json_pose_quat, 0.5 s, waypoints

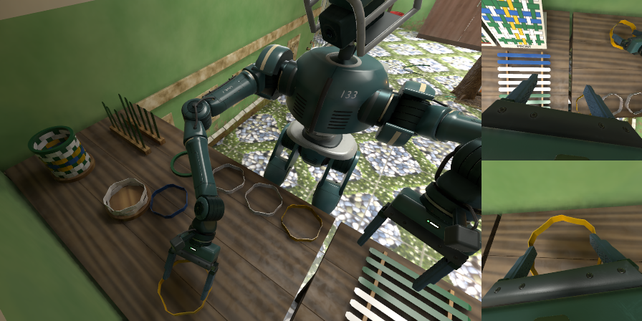R 697 -78 75, 71 12 -69, 17 -98 0, 104. L 487 269 319, 38 -10 -92, -25 -97 0, 90. Base. Camera 761 125 732, -57 -37 -74, -56 83 2
{"right": {"position": [0.697, -0.078, 0.075], "rotation": [0.034, -0.916, -0.080, -0.391], "gripper": 0.104}, "left": {"position": [0.487, 0.269, 0.319], "rotation": [0.025, 0.972, -0.122, 0.199], "gripper": 0.090}, "base": [0.000, 0.000, 0.000]}

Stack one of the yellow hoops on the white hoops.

{"right": {"position": [0.664, -0.209, 0.086], "rotation": [0.022, -0.918, -0.057, -0.392], "gripper": 0.107}, "left": {"position": [0.487, 0.268, 0.319], "rotation": [0.024, 0.972, -0.122, 0.198]}}
